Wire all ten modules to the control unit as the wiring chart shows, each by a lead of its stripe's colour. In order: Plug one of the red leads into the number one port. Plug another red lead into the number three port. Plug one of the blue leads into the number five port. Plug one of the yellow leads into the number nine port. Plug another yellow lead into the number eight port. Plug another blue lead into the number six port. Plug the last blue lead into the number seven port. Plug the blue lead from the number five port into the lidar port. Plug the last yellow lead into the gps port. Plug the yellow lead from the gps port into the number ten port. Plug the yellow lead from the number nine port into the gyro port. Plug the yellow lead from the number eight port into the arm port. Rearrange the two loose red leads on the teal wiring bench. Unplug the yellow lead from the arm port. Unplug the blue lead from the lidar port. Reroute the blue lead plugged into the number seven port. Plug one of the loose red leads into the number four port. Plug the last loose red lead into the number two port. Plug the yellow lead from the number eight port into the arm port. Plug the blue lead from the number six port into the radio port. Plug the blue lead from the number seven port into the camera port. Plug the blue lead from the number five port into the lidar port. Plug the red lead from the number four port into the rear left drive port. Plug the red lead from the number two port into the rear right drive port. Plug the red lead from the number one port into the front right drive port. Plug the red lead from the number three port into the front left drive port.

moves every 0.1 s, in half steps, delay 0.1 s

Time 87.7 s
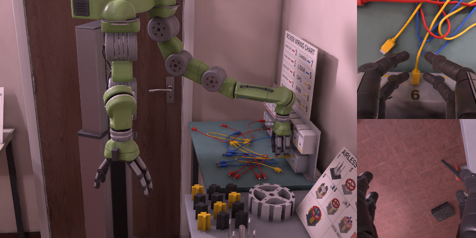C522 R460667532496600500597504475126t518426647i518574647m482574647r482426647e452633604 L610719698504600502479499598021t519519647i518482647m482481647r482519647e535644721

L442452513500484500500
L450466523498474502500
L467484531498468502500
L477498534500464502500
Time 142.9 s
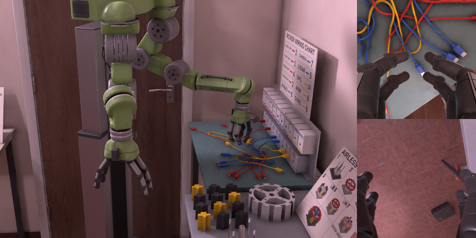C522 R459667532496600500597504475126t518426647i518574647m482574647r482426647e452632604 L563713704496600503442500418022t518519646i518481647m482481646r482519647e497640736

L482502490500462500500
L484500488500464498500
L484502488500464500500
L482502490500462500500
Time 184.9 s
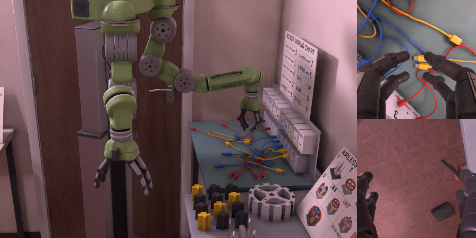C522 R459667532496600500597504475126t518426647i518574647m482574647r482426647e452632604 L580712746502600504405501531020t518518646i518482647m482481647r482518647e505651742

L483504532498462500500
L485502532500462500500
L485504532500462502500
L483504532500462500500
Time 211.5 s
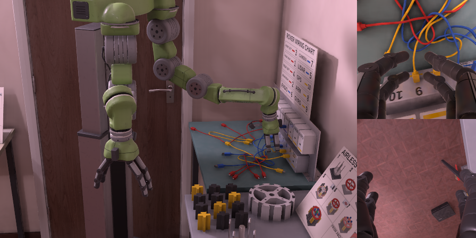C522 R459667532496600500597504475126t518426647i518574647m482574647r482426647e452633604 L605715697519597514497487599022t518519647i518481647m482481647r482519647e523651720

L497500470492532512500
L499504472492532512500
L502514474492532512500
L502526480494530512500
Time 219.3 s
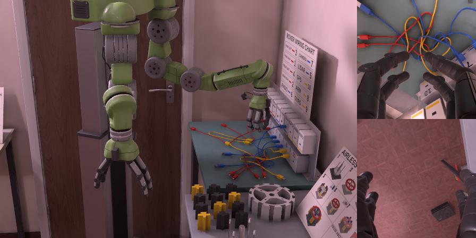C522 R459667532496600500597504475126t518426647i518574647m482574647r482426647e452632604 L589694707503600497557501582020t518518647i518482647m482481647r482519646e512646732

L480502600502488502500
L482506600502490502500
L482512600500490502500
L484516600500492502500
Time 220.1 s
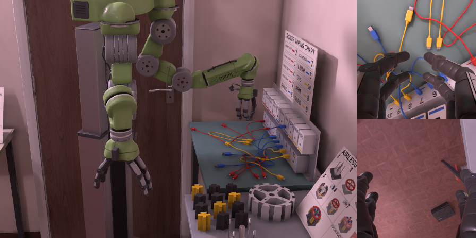C522 R459666532496600500597504475126t518426647i518574647m482574647r482426647e452632604 L582699746503600497546501589020t518518647i518482647m482481647r482519646e503651743

L497578540502496500500
L500582518
L502572504
L502560498
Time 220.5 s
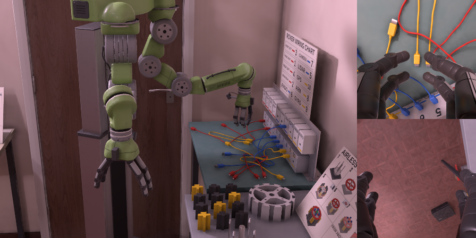C522 R459666532496600500597504475126t518426647i518574647m482574647r482426647e452632604 L581716756502600498543501590020t518518647i518482647m482481647r482519646e502659745

L502546498500500498500
L500534500
L498526502
L498520500
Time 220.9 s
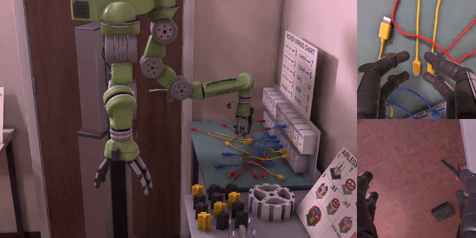C522 R459667532496600500597504475126t518426647i518574647m482574647r482426647e452633604 L582725756502600498543501590020t518518647i518482647m482481647r482519646e502661744

L498514500
L498508502
L500506502
hold
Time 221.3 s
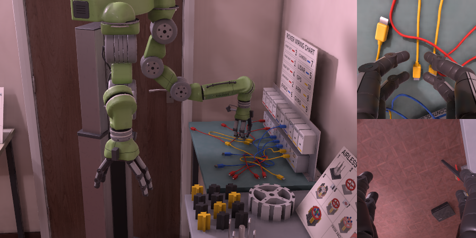C522 R459666532496600500597504475126t518426647i518574647m482574647r482426647e452633604 L582728756503600498543500590020t518518647i518482647m482481647r482519646e501662744

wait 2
L498500502
L498504502
L498508502
L498510502500502500500
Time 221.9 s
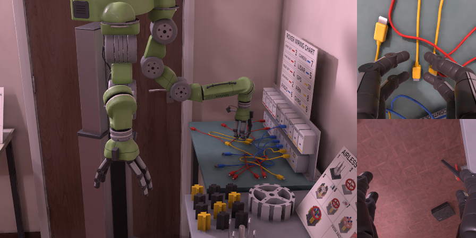C522 R459666532496600500597504475126t518426647i518574647m482574647r482426647e452633604 L582729756503600498543500590020t518518647i518482647m482481647r482519646e501663744

L498514502
L498516502
L498516502
L498514502
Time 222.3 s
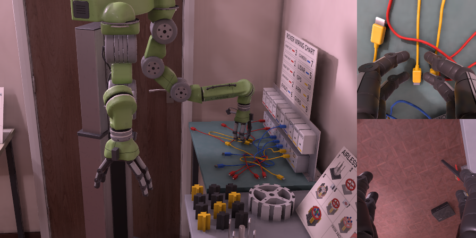C522 R459666532496600500597504475126t518426647i518574647m482574647r482426647e452633604 L582732756502600498544500590020t518518647i518482647m482481647r482519646e501663744

L500510502
L498510502r500501501
hold
L498508502r500504502
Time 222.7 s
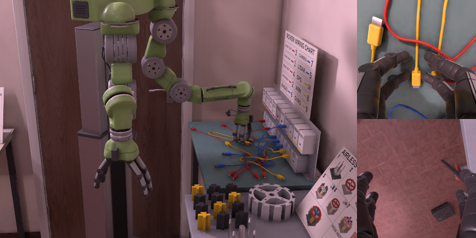C522 R459667532496600500597504475126t518426647i518574647m482574647r482426647e452633604 L582734756503600498544500590020t518518647i518482647m482481647r482516645e501664744

hold
Lt500501500r500503501
Lr500504501
hold
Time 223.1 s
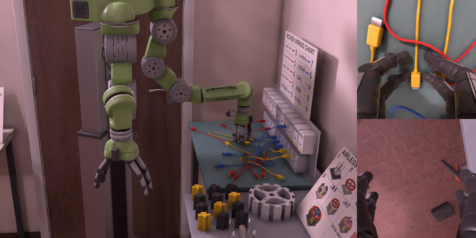C522 R459667532496600500597504475126t518426647i518574647m482574647r482426647e452633604 L582734756503600499544500590020t518518647i518482647m482481647r482518647e501664744

Lt500497500i500503500m500503500r500498500
Lt500494500i500505500m500506500r500495500
L498504502r500494500
Lt500494498i500508497m500508497r500491497
Lt500484492i500524488m500524488r500476488
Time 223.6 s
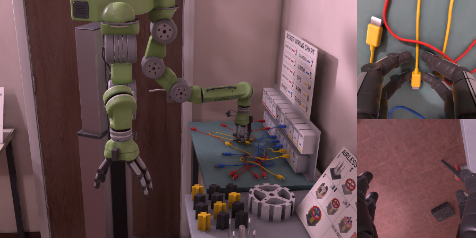C522 R459667532496600500597504475126t518426647i518574647m482574647r482426647e452633604 L582734756503600498544500590009t518512647i518487646m482485647r482515647e501664744

Lt500477487i500533480m500535479r500465479
Lt500484492i500522488m500530484r500470484
L498492500t500489495i500515493m500525488r500474488
L498482500500502500500t500491496i500512495m500522490r500477490
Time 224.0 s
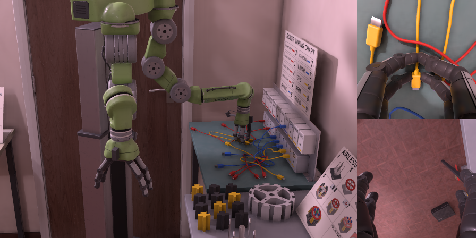C522 R459667532496600500597504475126t518426647i518574647m482574647r482426647e452633604 L582735755503600498544500590000t518506643i518496642m482487646r482513646e501664744

L502476502i500512495r500478490
L500476502t500506503i500492504m500501501r500499501
L500484502
hold
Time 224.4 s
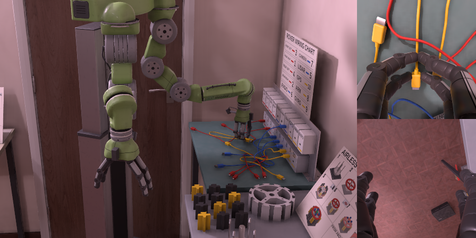C522 R459666532496600500597504475126t518426647i518574647m482574647r482426647e452633604 L582730755503600498545500589002t518510646i518492645m482486647r482515647e501663744

Lm500503500r500497500
Lm500504499r500496499
Lr500495499
L498500500m500505498r500495498
L498502500
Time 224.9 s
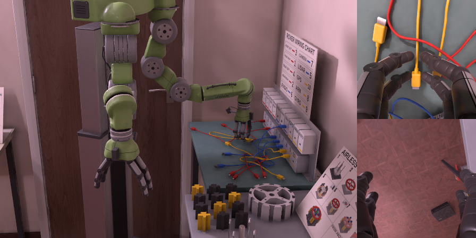C522 R459666532496600500597504475126t518426647i518574647m482574647r482426647e452633604 L582730755503600498545500589007t518512647i518488646m482486648r482514648e501663744

L498504498r500494498
L498506496m500506498r500494497
L496510494
L496512492r500493497
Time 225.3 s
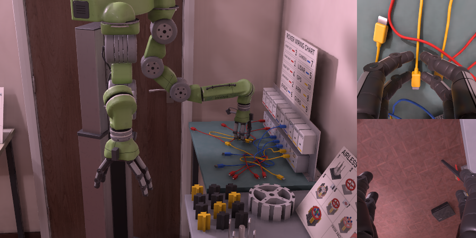C522 R459666532496600500597504475126t518426647i518574647m482574647r482426647e452633604 L582731754503600498545500589007t518512647i518488646m482486648r482514647e501663744

L496512492m500507497
L498510494
L498510498r500492497
L498510500m500508497
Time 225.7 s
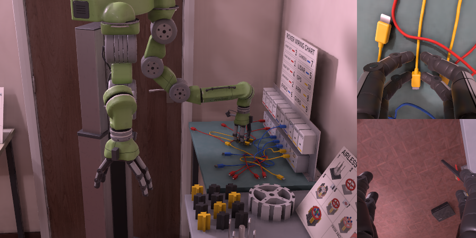C522 R459666532496600500597504475126t518426647i518574647m482574647r482426647e452633604 L581734752503600498545500589008t518512647i518488646m482486647r482514647e500664744

L498508500
L498508500
Lm500509497r500491497
L498510500
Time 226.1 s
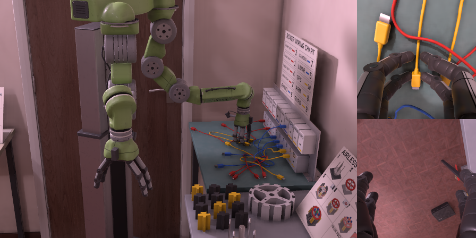C522 R459667532496600500597504475126t518426647i518574647m482574647r482426647e452633604 L581734752503600499545500589007t518512647i518488646m482486647r482514647e500664744

hold
Lr500490497
Lm500510497
hold
Lt500503500i500496500m500507497r500492497
Lt500505500i500494500m500505497r500494497
Lt500506500i500493501
Lt500506500i500494501r500495497
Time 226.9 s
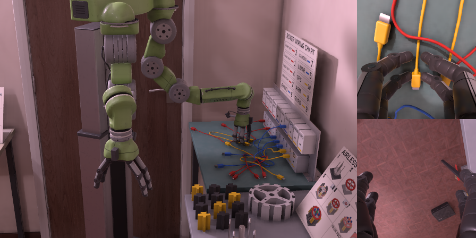C522 R459667532496600500597504475126t518426647i518574647m482574647r482426647e452633604 L581735752503600499545500590012t518514646i518486646m482486646r482514646e500664744

Li500494501m500504498
Lt500504501i500494502r500496498
Lt500503501i500497501m500504499
Lt500495498i500509497m500511496r500489496
Lt500487495i500519492m500520491r500480491
L498506502t500479491i500529485m500530484r500470484
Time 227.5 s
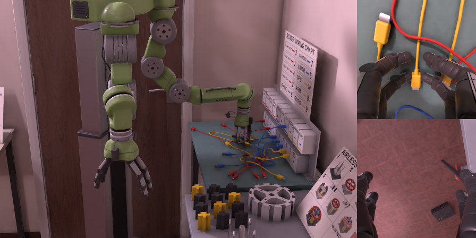C522 R459667532496600500597504475126t518426647i518574647m482574647r482426647e452633604 L581735752503600499545500589010t518515645i518488644m482486645r482514645e500664744

L498504502t500478488i500530480m500537476r500462476
L498502502t500480489i500527482m500539475r500460475
Lm500539475
L498500502r500460475
Lt500480488
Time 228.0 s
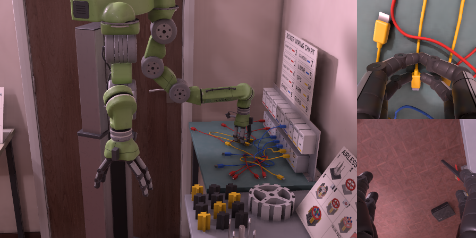C522 R459666532496600500597504475126t518426647i518574647m482574647r482426647e452633604 L581735752503600498545500589000t518507642i518498640m482487645r482512645e500664744

Lm500540474r500460474
Li500526482
hold
L498496502
L498488502
L500482502m500540474
L500480502
L498482502
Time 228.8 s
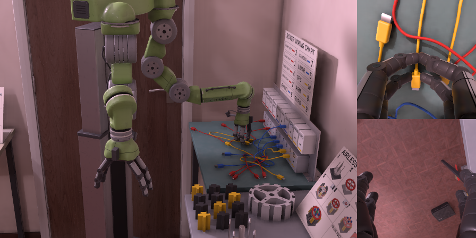C522 R459666532496600500597504475126t518426647i518574647m482574647r482426647e452632604 L581733752503600498545500589000t518507642i518498640m482487645r482512645e500664744

L498486500
hold
L500496502
hold
